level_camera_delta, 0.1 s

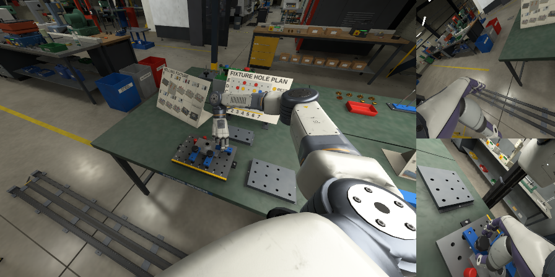R 74 535 470, 0 100 0, 8 0 -100, 44, tips 15 17 124, 23 76 126, 7 77 126, -10 40 66, -22 39 59. L -579 275 24, 0 100 0, 47 0 -88, 96, tips 15 12 123, 21 -106 124, 4 -106 125, -13 -107 122, -28 -104 102. Base. Head -28 47. Camera 1491, 0 73 69, 100 0 0

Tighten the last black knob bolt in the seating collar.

R501500501500500499501t500499500i500500500m500500500r500500500l500500499 L501499500
